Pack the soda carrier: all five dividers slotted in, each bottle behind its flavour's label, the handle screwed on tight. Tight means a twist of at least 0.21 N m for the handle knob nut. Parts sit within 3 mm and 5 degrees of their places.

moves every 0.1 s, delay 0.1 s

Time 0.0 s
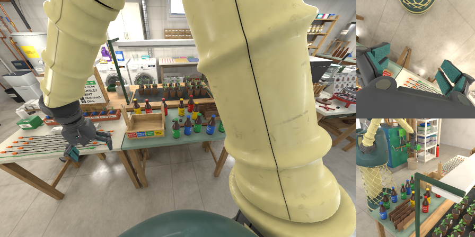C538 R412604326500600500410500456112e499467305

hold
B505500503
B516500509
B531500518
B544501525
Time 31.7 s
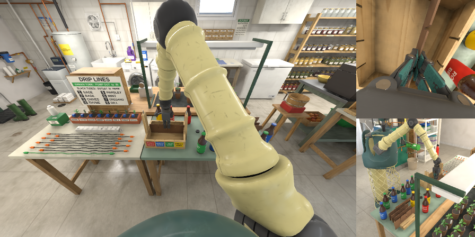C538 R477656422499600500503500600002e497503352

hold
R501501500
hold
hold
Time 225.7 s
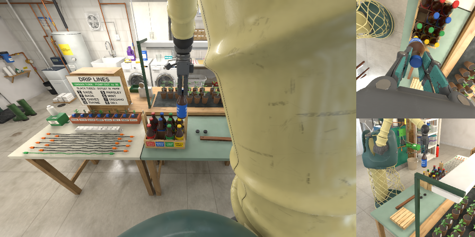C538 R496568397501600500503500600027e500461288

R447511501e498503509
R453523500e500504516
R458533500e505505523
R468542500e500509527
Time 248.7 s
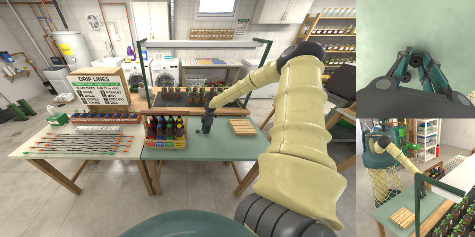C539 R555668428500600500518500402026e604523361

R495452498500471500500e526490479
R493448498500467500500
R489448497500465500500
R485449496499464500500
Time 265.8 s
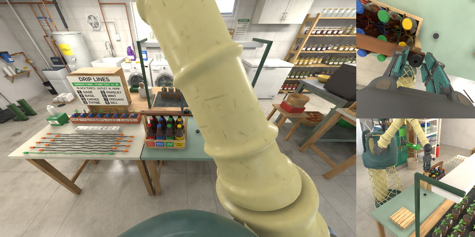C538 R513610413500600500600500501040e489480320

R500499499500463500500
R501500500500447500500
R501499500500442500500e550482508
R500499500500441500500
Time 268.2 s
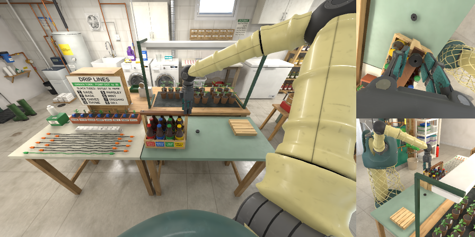C538 R513610413500600500536500407040e600501348

R499500499500444500500
R499500499500445500500e517524508
R499499500500446500500
R500500500500446500500
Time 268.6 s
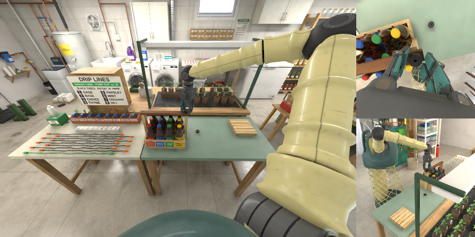C538 R513610413500600500593500463040e608511351

R499500500500446500500e511520506
R499500499500446500500
R500500499500446500500
R500500499500448500460e508516505
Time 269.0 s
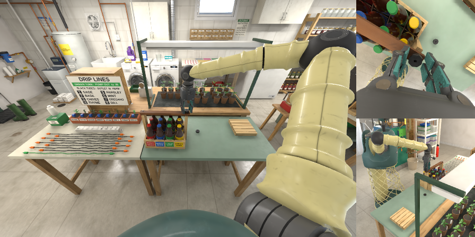C538 R513610413500600500591500542040e612519353

R499500499500463500500
R499500500500484500500
hold
hold
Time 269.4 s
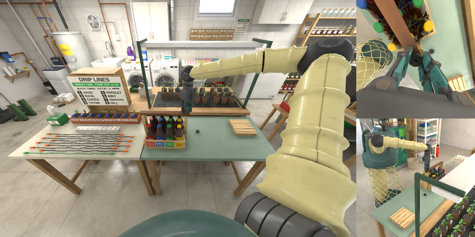C538 R513610413500600500571500570027e614522355

hold
R500500500500523500500
R500500500500545500500e494488497
R500500500500553500500
R500500500500554500500e491484495
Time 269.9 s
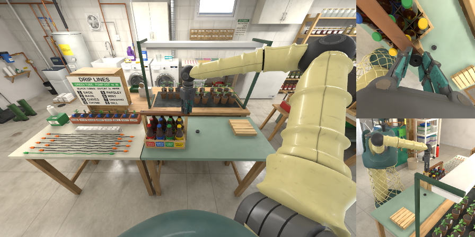C538 R513610413500600500597500525027e611518353

R500500500500555500500
R500500500500554500500e489483495
R500500500500553500500
R500500500500553500500
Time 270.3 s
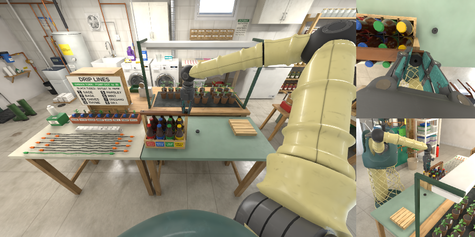C538 R513610413500600500590500456027e607510351

R500500500500555500500e485479493
R500500500500555500500
R501500500500555500500
R501500500500556500500e476474491
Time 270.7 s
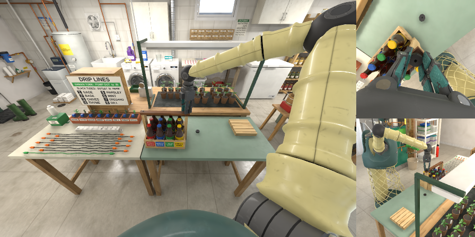C538 R513610413499600500529500404027e599500347

R501500500500556499500
R501500500499557499500e469472490
R500500500499558499500
R500500499499559499500e461472488
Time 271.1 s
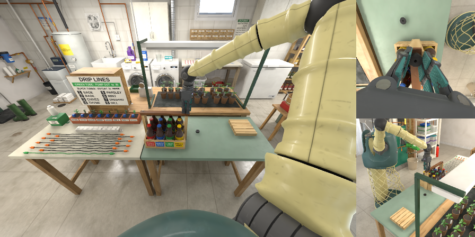C538 R513610413499600501447500415027e587488343

R501500499499559499500
R501500499499558499500e456476487
R501500499499558499500
R500500499499559499500e451480487
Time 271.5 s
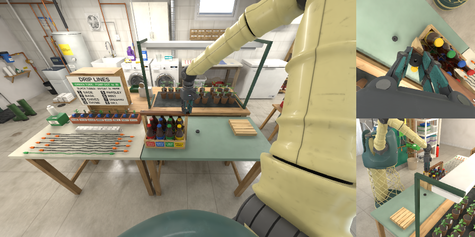C538 R513610413499600500400499498027e569477337

R500500499499560499500
R500500499500559499500
R500500499500559499500e446488487
R500500499499559499500
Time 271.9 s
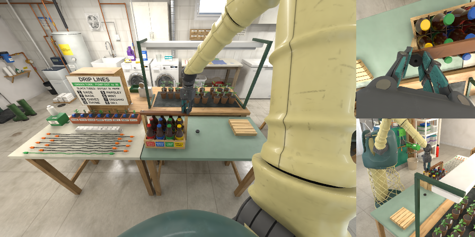C538 R513610413499600500427499569027e548471331

R500500499499559499500
R500500499499559499500e445498489
R500500499499558498500
R500500499499558498500e445505490
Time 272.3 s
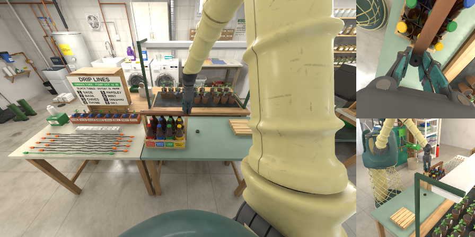C538 R513610413499600501508500600027e525470326

R500500500499558499500
R500500500499558499500
R500500500499559499500
R500500500499558499500e449517493
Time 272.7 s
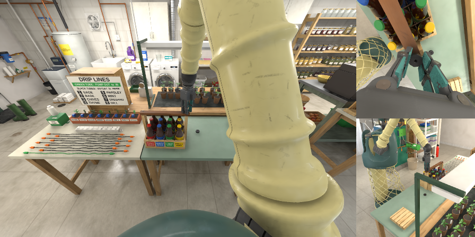C538 R513610413499600500582500558027e503474322

R500500499500555499500
R500500500500535499500
hold
R500500500500502499500
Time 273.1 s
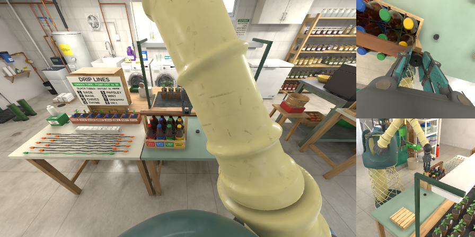C538 R513610413499600500600501497027e491479321

hold
hold
R500500500500499499514
R500500500500499499513
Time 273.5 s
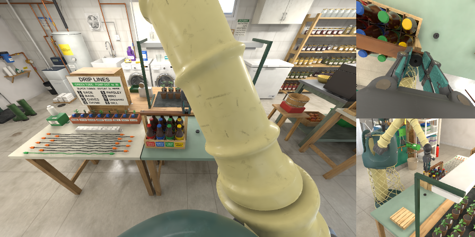C538 R513610413499600500600501497027e490479321

hold
R500500499
R500500499500496500500
R500500499500477500500
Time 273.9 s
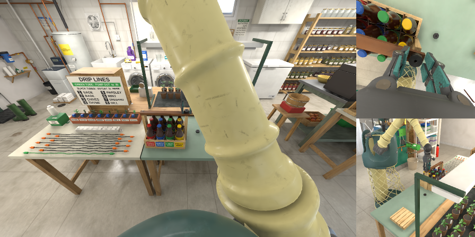C538 R513611413500600500600500500040e491479320

R500500500500456500500e538485506
R501499500500446500500
R501499500500444500500
R499499500500445500500
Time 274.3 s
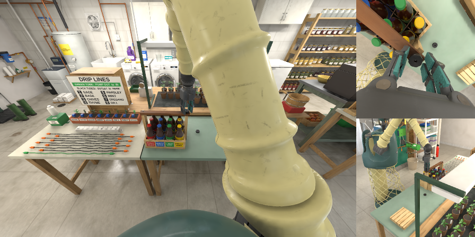C538 R513610413500600500581500559040e507473323

R499499499499444500500e551491510
R500499500500444500500
R501500500500445501500
R499500500499446501500
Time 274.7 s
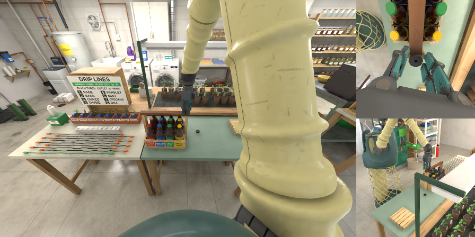C538 R513610413501600500510500600040e528470327

R498499500500445500500e550502512
R499500500500445500500
R501500499500445500500
R501500499500445500500e549510512
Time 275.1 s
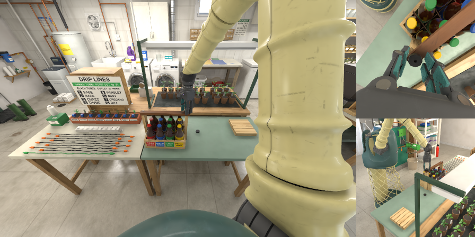C538 R513610413500600500425500567040e549471332

R499500500500445500500
R499500500500445500500
R500500500500444500500e548520513
R500500499500444500500
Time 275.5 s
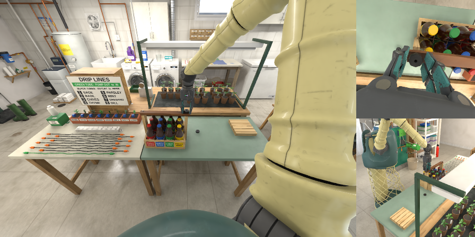C538 R513610413500600501401500489040e570478337

R500500499500445500500
R499500500499445500500e540526514
R499500500499445500500
R500500500500445500500
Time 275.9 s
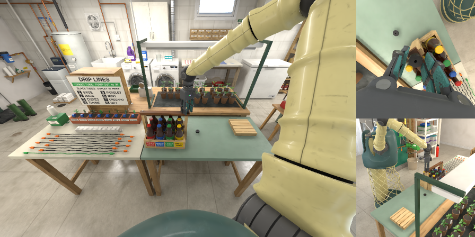C538 R513610413500600500434500425040e587489343

R500500499500445500500e532527511
R499500499500444500500
R499500500500445501500
R499500500500444500500e524527510
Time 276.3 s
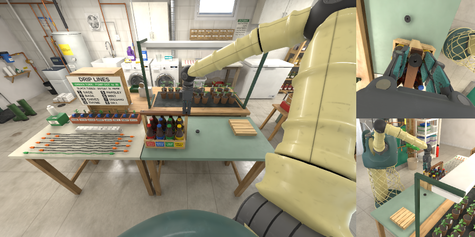C538 R513610413500600500521500402040e599500348

R500500499500445500500
R500500499500446500500
R499500500500446500500e515522507
R499499500500447500500
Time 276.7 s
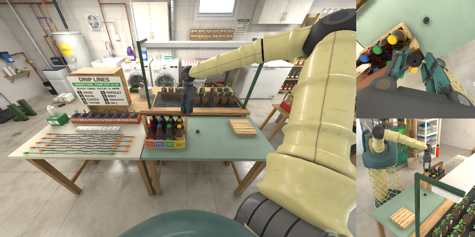C538 R513610413500600500586500449040e607510351

R500500499500449500460
R500500499500465500500e508514504
R499500499500485500500
hold
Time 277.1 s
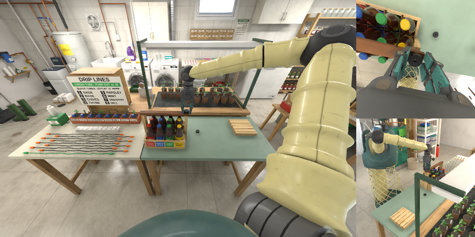C538 R513610413500600500600500497027e611516353

hold
hold
R500500500500523500500
R500500500500545500500
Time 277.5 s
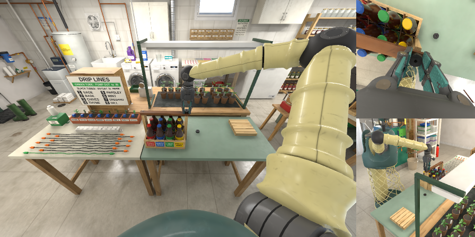C538 R513610413500600500599500486027e610515353

R500500500500554500500e489481494
R500500500500556500500
R500500500500556500500e485478492
R500500500500556500500
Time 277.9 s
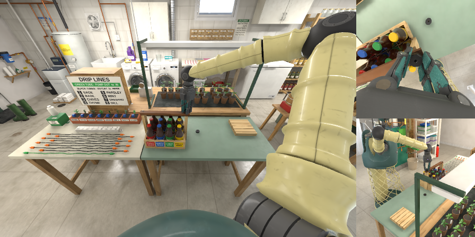C538 R513610413499600500549500413027e604506350

R500500500500556500500e481476491
R500500500500556500500
R500500500500556499500e474473490
R500500499500557499500
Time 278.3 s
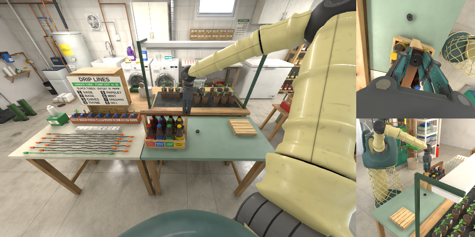C538 R513610413499600500467500406027e595495346

R500500499500558499500
R500500499499558499500e463472488
R500500499499558499500
R500500499499558499500e458475488
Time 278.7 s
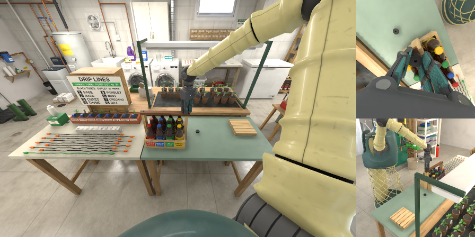C538 R513610413499600501411500454027e579483340

R500500499499558499500
R500500499500558500500
R500500499500558499500e451482487
R500500499499559499500
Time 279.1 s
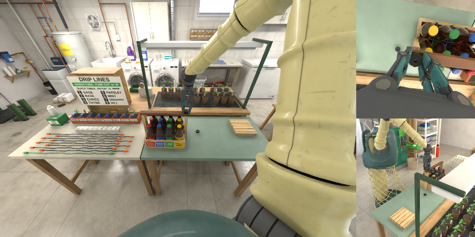C538 R513611413499600500413499549027e560474335

R500500499499550499500
R500500499500533499500
R500500499500523499500
R500500499500520499500
